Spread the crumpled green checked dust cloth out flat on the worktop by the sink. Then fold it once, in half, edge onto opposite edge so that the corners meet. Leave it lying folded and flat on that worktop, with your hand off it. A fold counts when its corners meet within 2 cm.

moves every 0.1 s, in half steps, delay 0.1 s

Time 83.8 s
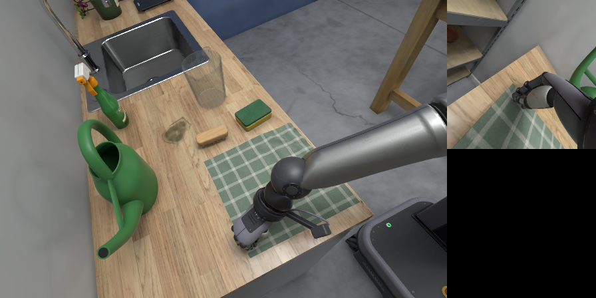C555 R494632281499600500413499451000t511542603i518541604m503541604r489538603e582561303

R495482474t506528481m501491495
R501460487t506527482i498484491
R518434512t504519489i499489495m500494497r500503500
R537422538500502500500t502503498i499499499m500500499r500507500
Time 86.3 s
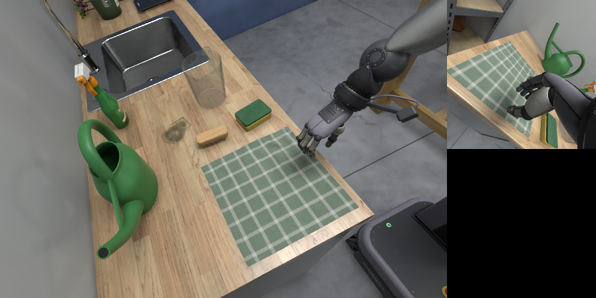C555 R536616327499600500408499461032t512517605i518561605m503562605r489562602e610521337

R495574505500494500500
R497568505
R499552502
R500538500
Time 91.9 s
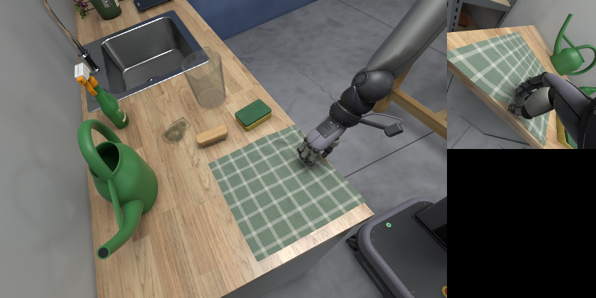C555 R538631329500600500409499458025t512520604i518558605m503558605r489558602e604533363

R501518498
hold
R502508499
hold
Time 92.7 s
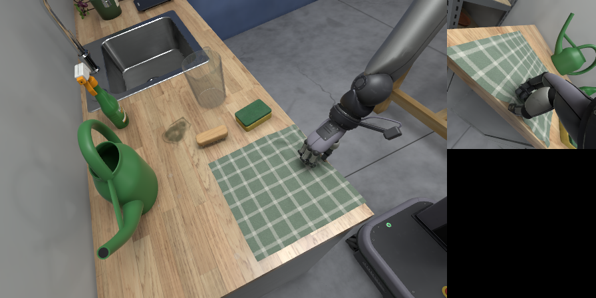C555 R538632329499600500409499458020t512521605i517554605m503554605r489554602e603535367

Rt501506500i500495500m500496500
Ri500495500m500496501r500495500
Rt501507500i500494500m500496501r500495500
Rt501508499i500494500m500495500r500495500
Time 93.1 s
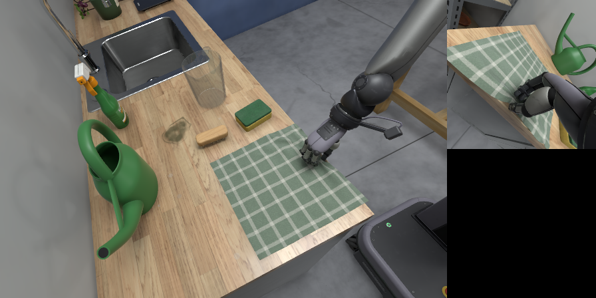C555 R538632329499600500409499458013t512523605i517548606m503549606r489548602e603535366

Rt501509499i500494500m500494500r500495500
Rt501510499i500494499m500494500r500495500
Ri500493498m500494500r500495500
Rt501511499m500494500r500495500
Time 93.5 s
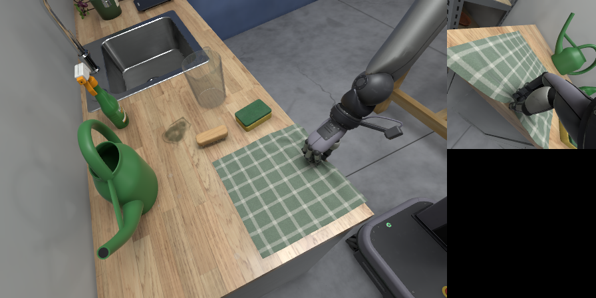C555 R538632329499600500409499458004t512525606i517541605m503543606r489542602e603535365

Rt501512498m500495499
Rt501512498
Rt501512498
hold
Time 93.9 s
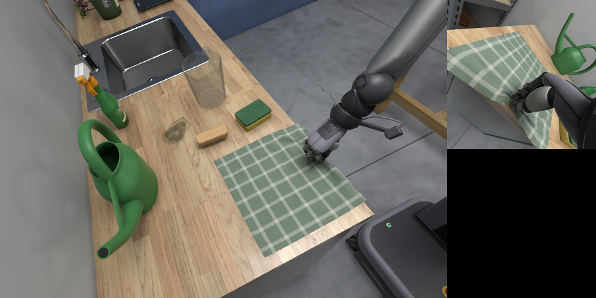C555 R539632329499600500409499458000t512528606i518539605m503539606r489539602e603535365

Rt501514496i500497499m501497499
Rt503528489i499489495m501493496
Rt505539480i497482491m502490494
Rt506542476i498480488m502489493
R494502500
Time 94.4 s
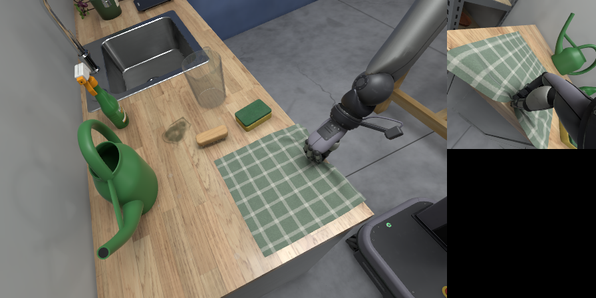C555 R538632329499600500409499458000t511530606i517539604m502538605r489539602e603535366

R491490498
R489474497
R488458495
R490446492500500500500
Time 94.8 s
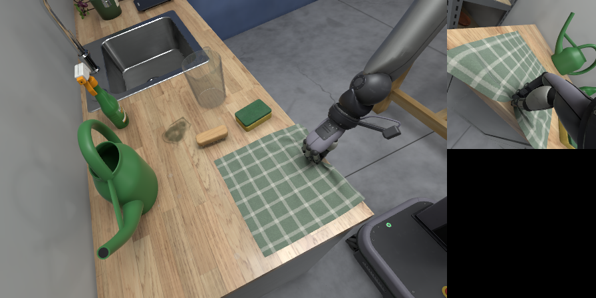C555 R537630329500600500409500458000t511531606i518539605m503539605r489539602e604530359

R489442491
R492452492
R494468493
hold
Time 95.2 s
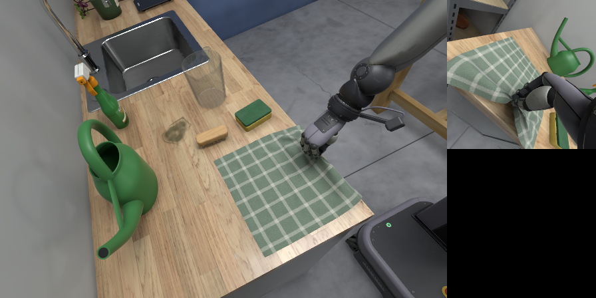C555 R535622328500600500409500458000t511531606i518539605m503539605r489539602e606524342

hold
hold
hold
hold
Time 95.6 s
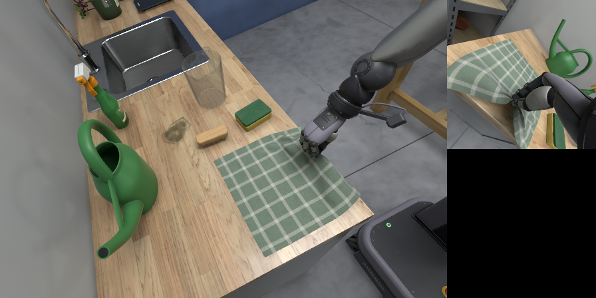C555 R535621328500600500409500458000t511531606i518539605m503539605r489539602e607524341

R491482496
R476464494
R457448487
R442442478
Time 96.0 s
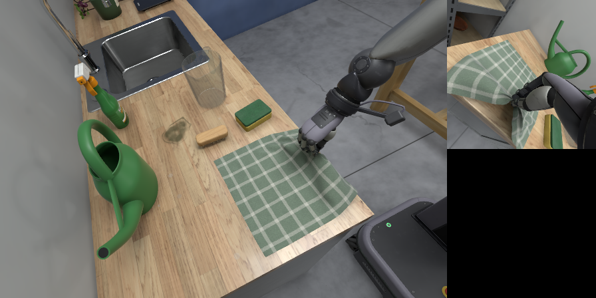C555 R532617327500600500409500458000t511531606i518539605m503539605r489539602e607523335

R429444469e477518415
R422452463e467528426
R416468459e456538437
R415484455e449546452
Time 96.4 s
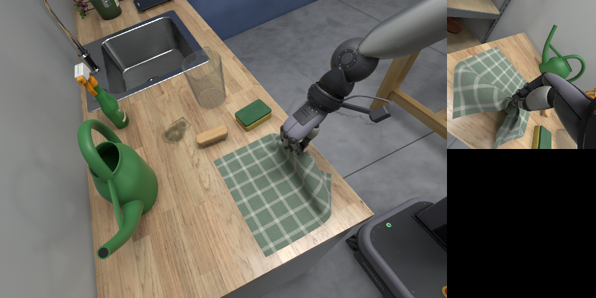C555 R520609323500600500409500458000t511531606i518539605m503539605r489539602e602527322

R416504457e442554464
R416522459
R423542461
R428556464
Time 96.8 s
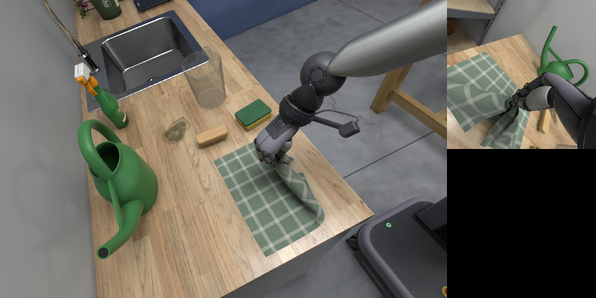C555 R506611316501600500409501458000t511531606i518539605m503539605r489539602e592536317

R437566467
R445572472
R459568478
R471556483
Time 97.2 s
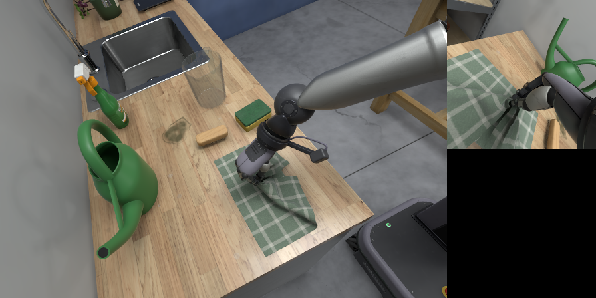C555 R497623312501600500409501458000t511531606i518539605m503539605r489539602e584547316

R483536490
hold
hold
hold
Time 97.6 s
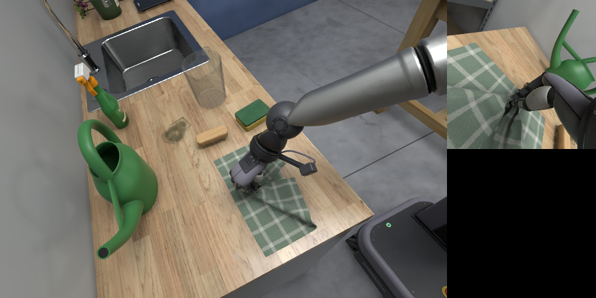C555 R494627310500600500409500458000t511531606i518539605m503539605r489539602e581551316

hold
R499508498
R497516497t506540477i497481489
R497516497t505529485i499489494m501496496r500504501
Rt502508496i500505500m500509499r500509501
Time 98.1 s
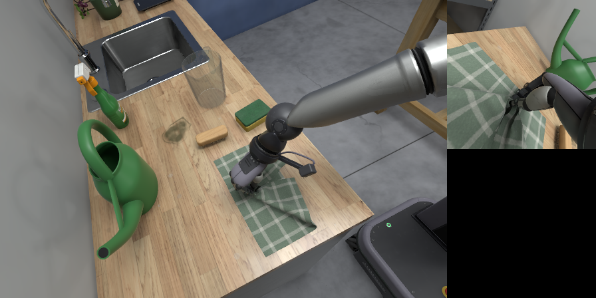C555 R494629310500600500409500458000t511531606i518539605m503539606r489539602e580553317

Rt501491499i500515501m500516500r499517500
Rt502488499i501517500m500514500r500513500
Rt501486500i500515499m500513500r501507499
Rt500493500i500506500m500506500r501505499
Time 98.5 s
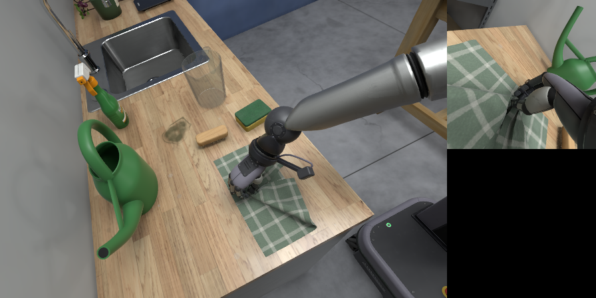C555 R494630310500600500409500458017t513525604i518555605m503554605r489554603e580553317

Rt500498500
Rr500503500
R495498495i500499500
R485500490m500499500
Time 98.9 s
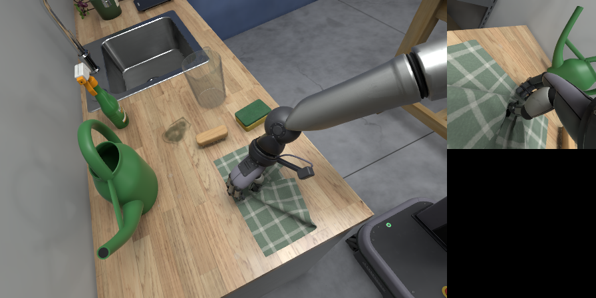C555 R493630310500600500409500458025t513521604i518558605m503558605r489558602e580553317

R478502487
R475504486
R483508490
R490506492
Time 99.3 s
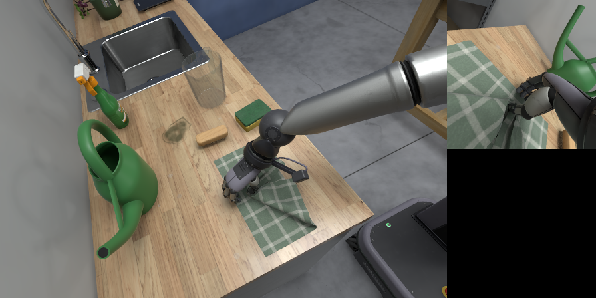C555 R490631308500600500409500458024t513521604i518558605m503557605r489558602e578558316

R497486497
R504460499500498500500t500499500i500501500m500501500r500501500
R522434504500488500500e519456501
R545424513500476500500t500498500i500502500m500502500r500502500e530432512
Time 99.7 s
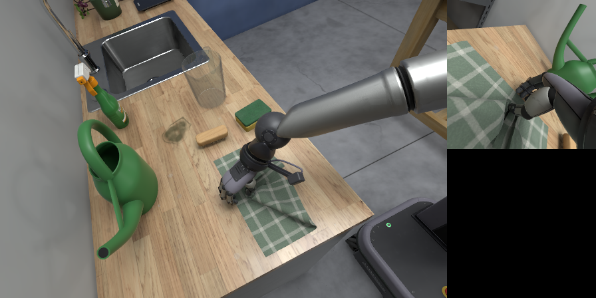C555 R489628308500600500409500458025t513520604i518558605m503558605r489558602e579556316

R566432521501464502500i500501500e536420527
R582446525500456500500t500498500i500502500m500503500r500502500
R588460526500452500500r500502500
R590468525500450500500t500498500i500502500m500502500r500502500
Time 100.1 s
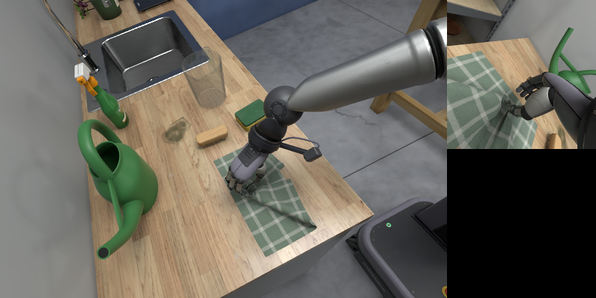C555 R499618311500600500419500442029t513518604i518560605m503560605r489560602e585544321

R589470523500450500500r500502500
R585472522500452500500t500498500i500502500m500501500
R571478518499460498500i500501500
R556484514499470498500
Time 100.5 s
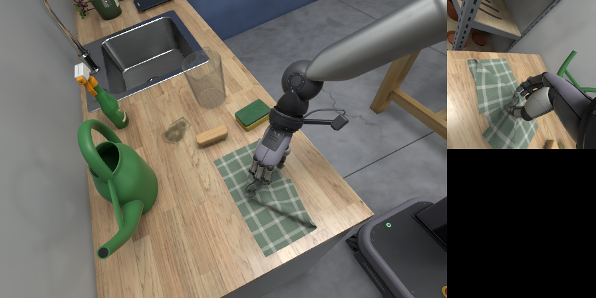C555 R512614315499600500437499422033t512517604i518562605m503562605r489563602e591535329

R536490509499482498500
hold
hold
hold
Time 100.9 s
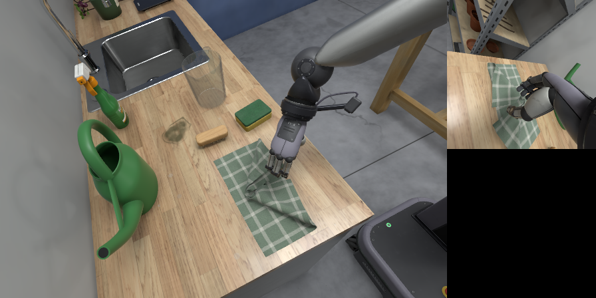C555 R517612317500600499445499416034t512516604i518563605m503562605r489563602e593533332

hold
hold
R501518498
R500538494e484516496
R498562492500502500500
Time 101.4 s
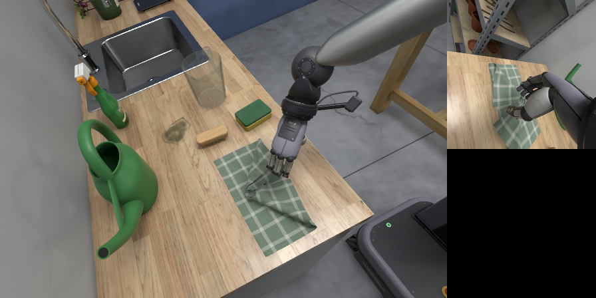C555 R517614317500600500445500416034t512516604i518563605m503562605r489563602e592534332

R497574490
R498570492
R500556494
R501542496
